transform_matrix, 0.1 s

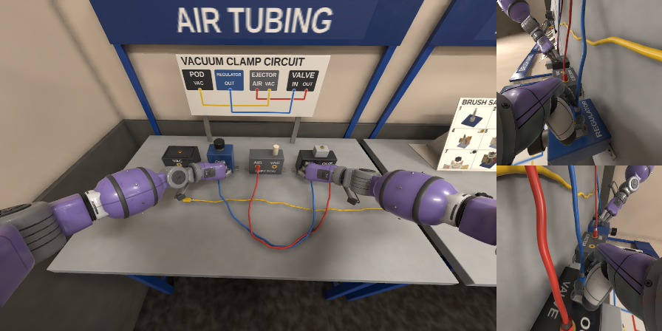R 611 -230 44, 86 1 -51, -1 100 -1, 2, tips 19 34 106, 19 58 109, 7 45 62, -10 43 55. L 605 132 44, 85 -2 -53, 3 100 1, 2, tips 19 -34 106, 19 -58 108, 6 -45 62, -10 -44 55. Base. Head 2 45. Camera 128 3 542, 71 2 -71, 3 -100 0
right matrix: -0.513 -0.010 0.858 0.611 -0.010 1.000 0.005 -0.230 -0.858 -0.006 -0.513 0.044; gripper: 0.002; thumb: 0.019 0.034 0.106; index: 0.019 0.058 0.109; middle: 0.007 0.045 0.062; ring: -0.010 0.043 0.055
left matrix: -0.524 0.034 0.851 0.605 0.028 0.999 -0.023 0.132 -0.851 0.012 -0.525 0.044; gripper: 0.002; thumb: 0.019 -0.034 0.106; index: 0.019 -0.058 0.108; middle: 0.006 -0.045 0.062; ring: -0.010 -0.044 0.055
base: 0.000 0.000 0.000
head: 0.031 0.789

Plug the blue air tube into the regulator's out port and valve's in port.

right matrix: -0.512 -0.003 0.859 0.618 -0.003 1.000 0.001 -0.231 -0.859 -0.002 -0.512 0.047; gripper: 0.000; thumb: 0.021 0.054 0.094; index: 0.023 0.037 0.094
left matrix: -0.518 0.027 0.855 0.615 0.025 1.000 -0.016 0.134 -0.855 0.013 -0.518 0.047; gripper: 0.000; thumb: 0.018 -0.056 0.092; index: 0.023 -0.036 0.091; middle: 0.006 -0.045 0.063
